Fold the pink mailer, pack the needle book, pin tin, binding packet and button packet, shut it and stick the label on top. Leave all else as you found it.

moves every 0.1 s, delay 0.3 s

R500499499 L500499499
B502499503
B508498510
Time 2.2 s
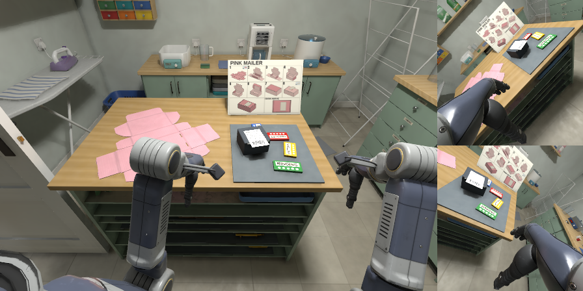C540 R590616341500600499524501597096t515488623i521606624m504606625r487607622l472604602e574623268 L485615341500600500476500403096t515512623i521394624m504394625r487393622l472396602e462630284 E514540

B516497519
L500501502 B523495528
B530494536
B537493544
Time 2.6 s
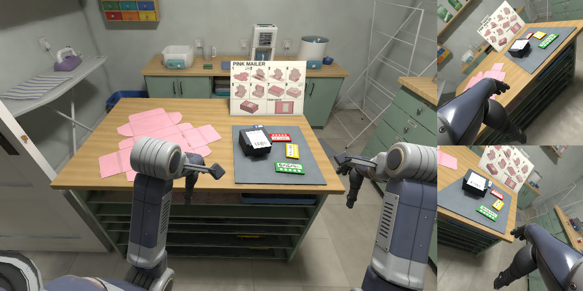C540 R591615342500600500524500597096t515488623i521606624m504606625r487607622l472604602e574623267 L485614342500600500476500403096t515512623i521394624m504394625r487393622l472396602e463630285 E514540

B543492552
B548491558
B551491562
B554491565
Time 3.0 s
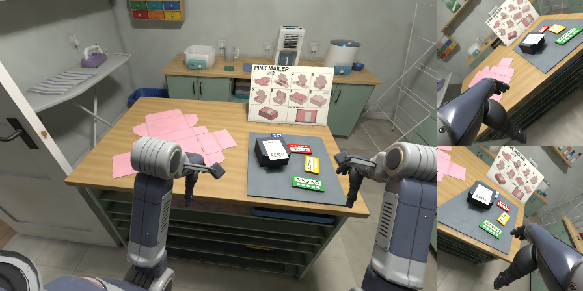C540 R590616342500600499524501597096t515488623i521606624m504606625r487607622l472604602e574623269 L485615342500600500476499403096t515512623i521394624m504394625r487393622l472396602e462630285 E514540

R498499499 B556491567
B556490568
B555490567
B554491565
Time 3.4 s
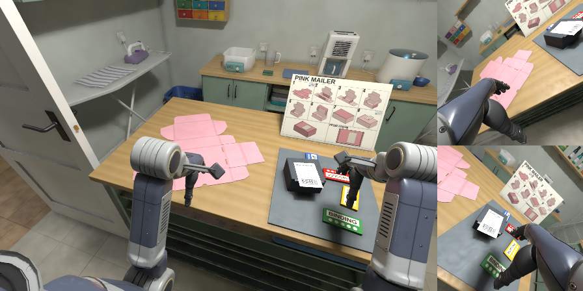C540 R590616342500600499524501597096t515488623i521606624m504606625r487607622l472604602e574623268 L485615342500600500476499403096t515512623i521394624m504394625r487393622l472396602e462630285 E514540

B551491562
B547492558
B543492552
B537493545
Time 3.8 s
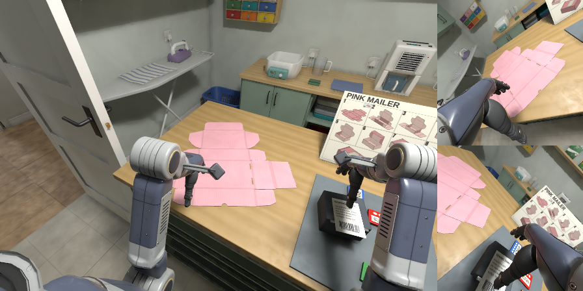C540 R590616341500600499524501597096t515488623i521606624m504606625r487607622l472604602e573623268 L485615341500600499476499403096t515512623i521394624m504394625r487393622l472396602e462630284 E514540

B530494537
B524495529
B516496520
B508498510
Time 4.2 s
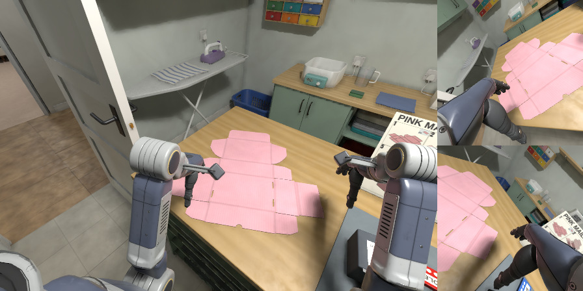C541 R590616341500600499524501597096t515488623i521606624m504606625r487607622l472604602e573623265 L485615341500600499476499403096t515512623i521394624m504394625r487393622l472396602e462630282 E514540

hold
hold
hold
hold
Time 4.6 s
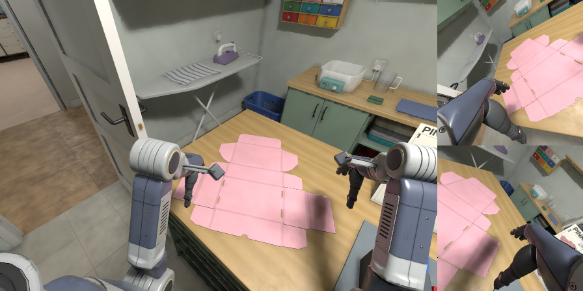C541 R590616341500600499524501597096t515488623i521606624m504606625r487607622l472604602e574623267 L485615341500600499476499403096t515512623i521394624m504394625r487393622l472396602e462630283 E514540

hold
Rm500499500
Ri498500500m500485500r500492501l500499501
Ri496500500m500453485r500462496l502480507
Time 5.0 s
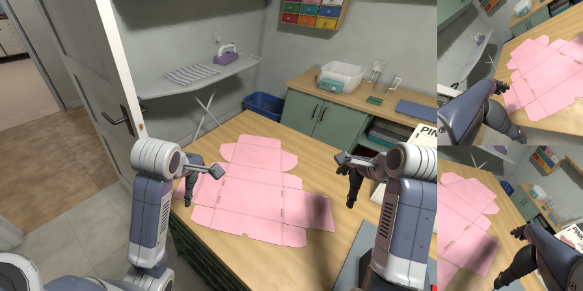C540 R590616341500600499524501597096t515488623i521606624m504606625r487607622l472604602e574623268 L485615341500600499476499403096t515512623i521394624m504394625r487393622l472396602e462630284 E514540

Ri495500500m501445465r502437471l505448498
Rm502457453r502446450l507437471
Ri498500500m502481464r502472451l505457452
Rr501495472l502486461
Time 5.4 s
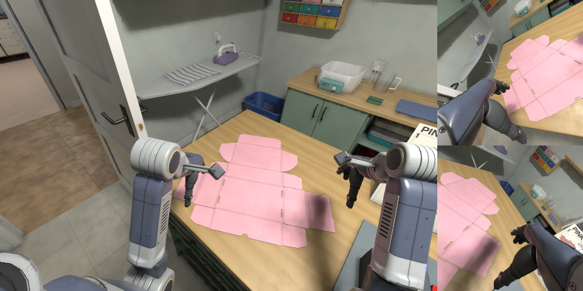C540 R590616341500600499524501597077t515488623i517605624m505554602r488554607l475567607e574623268 L485614341500600500476500403096t515512623i521394624m504394625r487393622l472396602e463630284 E514540

Rm501499494l500500482
Rm500500498r500501497l500501496
R497500497501500500500t500503501i500497501r500500498l501500497 L501501500500502500500t500497501i500502501m500501500r500502500l500501501
R492502494502500500500t500508502i500492502m500500497r500500497 L503504503500505500500t500492502i500504501m500502500
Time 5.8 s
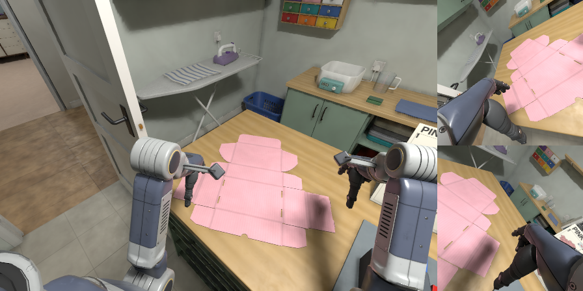C540 R590616341500600499524501597072t515488623i516605624m506543575r490540568l478539562e574623268 L485615341500600499476499403096t515512623i521394624m504394625r487393622l472396602e462630284 E514540

R486505491503500499500t500502501i500498501m500500499r500500499 L506508506500508500500t500495501i500504501m500505500r500505500l500503502
R480507487505500498500t500501500i499500500 L510512509500511500500i500503501m500502500r500504500
R476509485506500498500t500502501i500497501m500500501 L512514510500514500500t500490502i500508501m500505500r500507500l500506503
R474509484506500499500t500508502i500490502m500500499r500500499l500501499 L512514511501515499500t500497500i500504500r500503500l500502501
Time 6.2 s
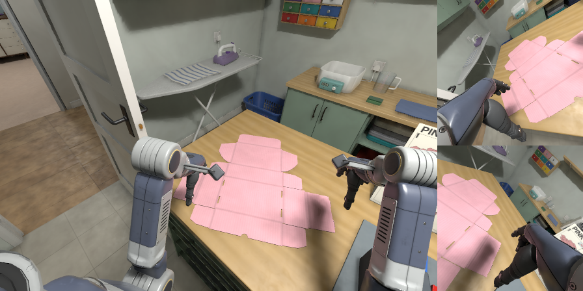C540 R587617339500600502524498597063t515493625i516600625m506544573r490540565l479539559e572626265 L486617343500600499469499405094t515506625i521398625m504396625r488396622l472397603e462631284 E514540

R474510484506500499500t500505500i500496500m500500501r500500501l500500501 L512514512501516499500t500497499i500503499m500510500r500505500l500503501
R473510485506500498500i500499499l500500501 L513515512500516500500t500501499i500501499m500505500r500505500
R473510485506500498500t500506501i500496501m500500501r501500500l501500500 L514515512500515500500t500493499i500504500m500510500r500510500l501506503
R473511484506500499500t500500499i500499500r500500501l501500500 L513515512501515499500t500490501i500506501m500502500r500507500l501506503
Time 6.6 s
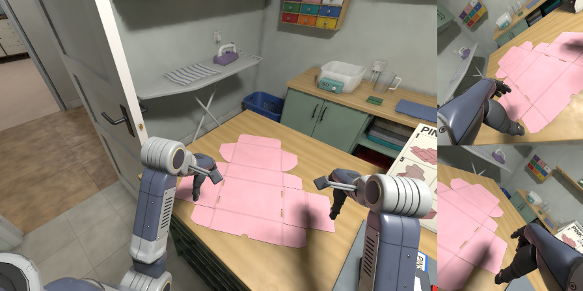C540 R576621333503599512524488596056t515498626i515594627m506544573r490540565l479539559e565633253 L492623348500600499448499415083t515501625i521404626m504402625r488402622l472401605e461631283 E514540

R473511484506500499500t500503499i500497499r500500501 L512515512501516499500t500498500i500503500m500503500r500502500l501510503
R473510484506500499500t500499499i500501499r499500500 L512515512501516500500t500496500i500509500m500505500r500505500l500508502
R474510485506500499500t500503499i500498499 L513514512501515500500t500491499i500509499m500512500r500505500l500507501
R474512485507500498500t500505497i500495496 L514515511500515499500i500510500r500506500l500505500
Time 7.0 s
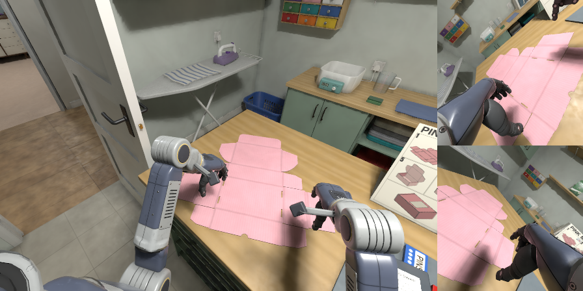C540 R564626327505598521524478595053t516500625i515593626m506544574r490540566l479539560e559637237 L498630354500600499429499430070t515494625i521409626m504409625r488410622l473409608e461630285 E514540

R475513486507500498500t500505496i500496497 L514516511500516499500t500490500i500510500m500511500r500510500l500504500
R476514488508500498500t499505493i499495492 L514515512501516500500t500494500i500505500m500502500r500509500l500506500
R477515492509500498500t499504494i499496492 L513515512501515500500t501485498i500509499m500504499r500509500l500506500
R478517495510500498500t500505492i500495492 L513515511500515500500t500497500i500505500m500505500r500504500l500504500
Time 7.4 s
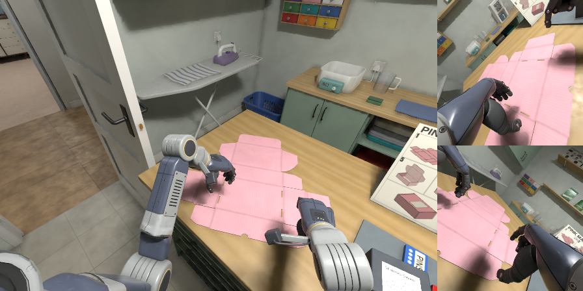C540 R553631321508595531523468592045t516505622i515588623m506544574r490540566l479539560e555638219 L504637360500600499414500449050t515486624i521420626m504421625r488417622l473417609e461628289 E514540

R479519498511500497500t500506491i500496492 L514515511500515500500t500492500i500507500m500511500r500505500l500510500
R479520498512500497500t501505492i501495493 L514515512501515499500t499500501m500506500r500505500l500504500
R479520498512500497500t501505494i501496495 L513515511501515499500t499492500i500505500m500506500r500511500l500511500
R480519498511500497500t501504496i501496497 L512514511500515500500t500497500i500505500m500505500r500505500l500505500
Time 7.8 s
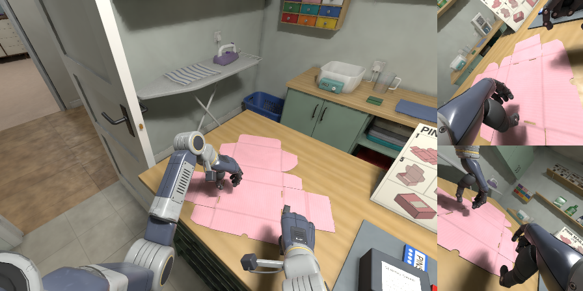C540 R543638320512589545522454586036t515512613i515582613m506544574r490540566l479539560e555634204 L510645365499600499404499471034t516477624i521428625m504428625r488426622l473424609e463624296 E514540

R482516499509500498500t500504499i500499500 L511511510500513500500t500497500i500505500r500505500l500505500
R486511499507500499500t500506499i501494498m500500499r500500499l500500499 L509508508501510500500t500497500i500505500m500505500r500505500l500504500
R492506499505500499500t500502500i500497500m500500501r501500500l499500500 L505505504501506500500t500497500i500505500m500504500
Rt501504499i501495499m500500499r500500499l500500499 Lt500496500
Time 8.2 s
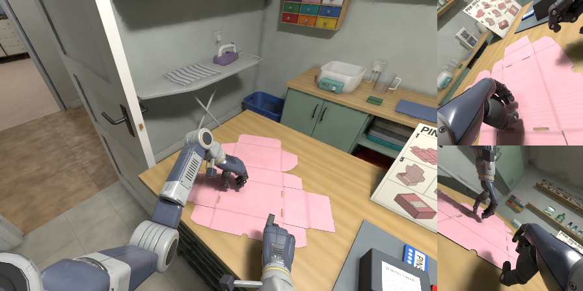C540 R534647320515580558520440577028t516517606i516577608m506544574r490540566l479539560e556632199 L516651371499600499400499493022t515472624i521435625m504435625r488434622l472433609e465617303 E514540

R500500499t501508498i501492498m500500497r500500497l500500498 L500499499t500496499
Rt500499500i500501500m500500501r500500501l501500500 Lt501488497i500506498m500503499
Rm500500501 Lt500499500i500501500m500501500
Rm500500502r500500502 Lt500495499i500504499m500502499
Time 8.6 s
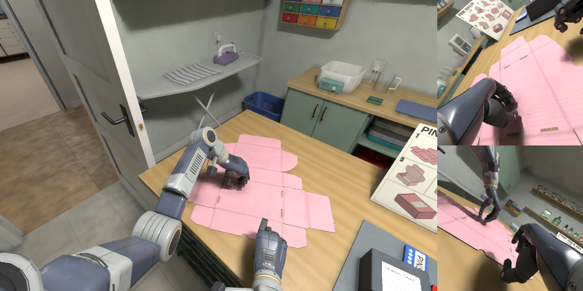C540 R532648320516577562519436575019t517523606i517571607m506544573r490540565l478539559e556632198 L517652372499600500400499499014t515468624i521439625m504439625r488439622l472437609e466615305 E514540

Lt499505502i500497501m500499501
R500499498 L500499498
hold
R500499499
hold
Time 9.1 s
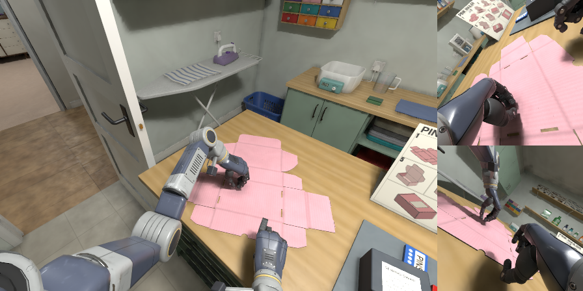C540 R532648320516577562519436575024t516520606i517574607m506544574r490540566l479539559e556632198 L517652372499600500400499498008t515464624i521442625m504440625r488439622l472437609e466615305 E514540

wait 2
L499500499
L499502499
L499503499
L500503499
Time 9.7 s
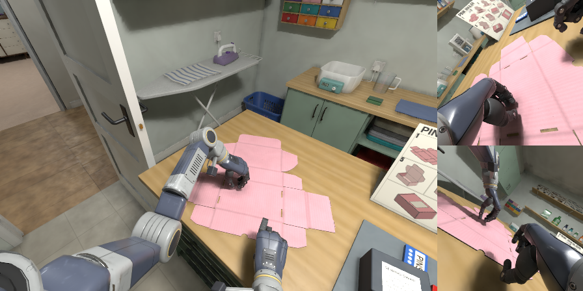C540 R532648320516577562519436575024t516520606i517574607m506544574r490540566l479539559e556632198 L517653372499600500400499498012t515466625i521440625m504439626r488439622l472437609e466616305 E514540

L500502499
L500502499
L500503499
L500503499
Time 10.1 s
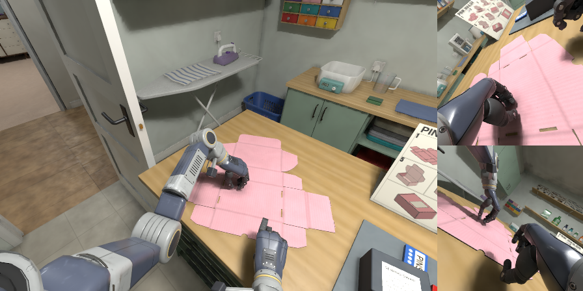C540 R532648320516577562519436575024t516520606i517574607m506544574r490540566l479539559e556632198 L517654372499600500400499498012t515466625i521440625m504439626r488439622l472437609e466616305 E514540

L500502499
L499502499
L499503499
L500503499
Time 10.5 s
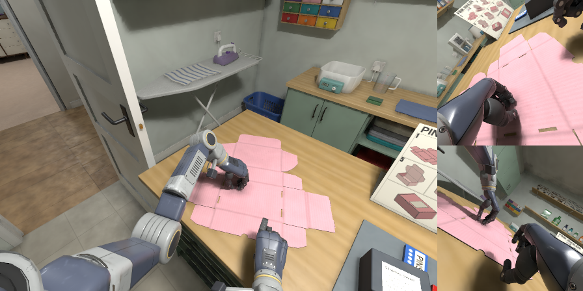C540 R532648320516577562519436575024t516520606i517574607m506544574r490540566l479539559e556632198 L517655372499600500400499498012t515466625i521440625m504439626r488439622l472437609e466616304 E514540

L500499499
hold
hold
hold
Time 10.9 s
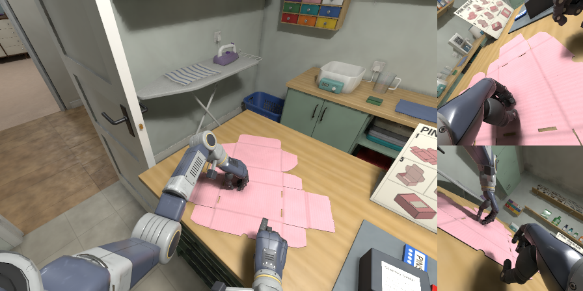C540 R532648320516577562519436575024t516520606i517574607m506544574r490540566l479539559e556632199 L517656372499600500400499498012t515467625i521440625m504439626r488439622l472437609e466616305 E514540

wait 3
L500501499
L500504499
L500506498
hold
L499507499
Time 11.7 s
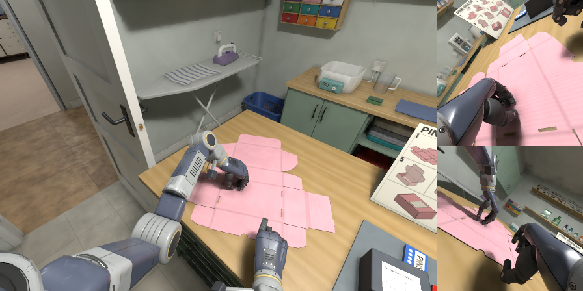C540 R532648320516577562519436575024t516520606i517574607m506544574r490540566l479539559e556632199 L517656372500600500400500498012t515467625i521440625m504439626r488439622l472437609e466616305 E514540

Lm500500499
hold
Lt500501500
L500507498
Lm500500501
hold
R500500501498500500500
R501502502495500501500
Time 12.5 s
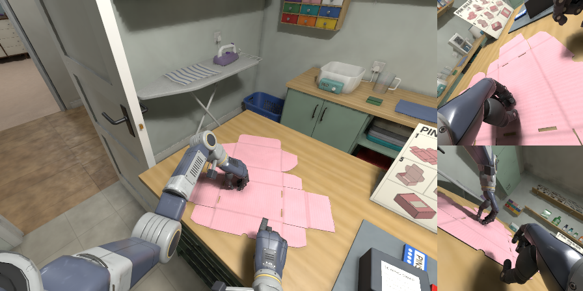C540 R533648320516577562519436575024t516520606i517574607m506544574r490540566l479539559e556632199 L517656372499600501400499498012t515467624i521440625m504439625r488439622l472437609e466616305 E514540

R501503503492500502500
R501505504490500503500 Li500499501
R502505505488500503500
R502506506486500504500
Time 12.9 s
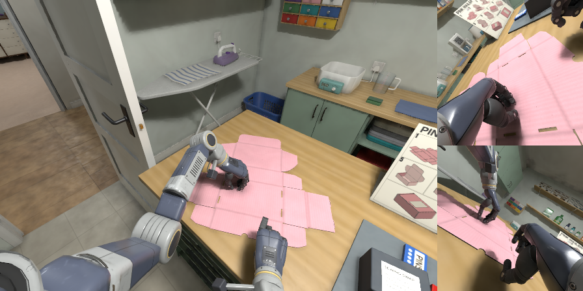C540 R533650321514583554521444580024t516520606i517574607m506544574r490540566l479539559e556633201 L517656372499600501400499498012t515467624i521440625m504440625r488439622l472437609e466616305 E514540

R501507506486500504500
R501507506486500503500 Lt500499500i501497500
R501507506486500503500
R501506506486500504500
